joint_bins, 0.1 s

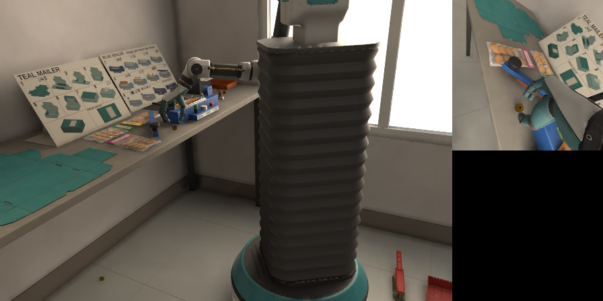R joints 2 2 95 7 -60 -9, 461 -227 829, 0 0 -100, 99 13 0, 37, tips 15 21 124, 24 73 125, 7 73 126, -10 40 66, -21 39 59. Torso joints 459. Base. Camera 395 1231 1277, -9 -92 -38, -99 11 -5

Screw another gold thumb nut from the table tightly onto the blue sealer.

128 128 123 129 132 127 98 128 128 128 128 128 128 128 128 128 128 128 128 128 128 128 128 128 128 128
